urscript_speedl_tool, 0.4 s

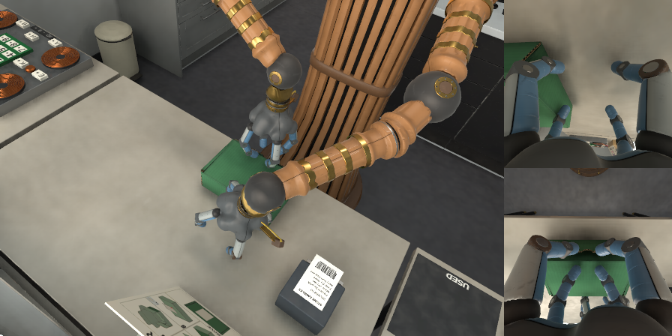R 116 770 680, -2 100 -3, 19 -2 -98, 51, tips 0 -37 176, 33 0 174, 0 34 175, -33 0 175. L 19 825 471, -22 93 28, 9 31 -95, 121, tips 0 70 179, 70 0 179, 1 -71 179, -70 0 179. Base. Camera 871, 7 78 63, 100 -10 0

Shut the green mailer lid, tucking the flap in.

speedl(in_tool([0.004, -0.003, 0.022, 0.04, 0.04, 0.00]), a=5) # right
rq_move(155) # right
set_thumb([0.000, -0.026, 0.009]) # right
set_index([0.038, 0.000, 0.013]) # right
set_middle([0.002, 0.056, 0.018]) # right
set_ring([-0.048, 0.000, 0.015]) # right
speedl(in_tool([0.000, -0.002, -0.002, 0.00, 0.00, 0.00]), a=5) # left
rq_move(97) # left
set_thumb([0.000, 0.000, 0.000]) # left
set_index([0.000, 0.000, 0.000]) # left
set_middle([0.000, 0.000, 0.000]) # left
set_ring([0.000, 0.000, 0.000]) # left
set_base([0.000, 0.000, 0.000])
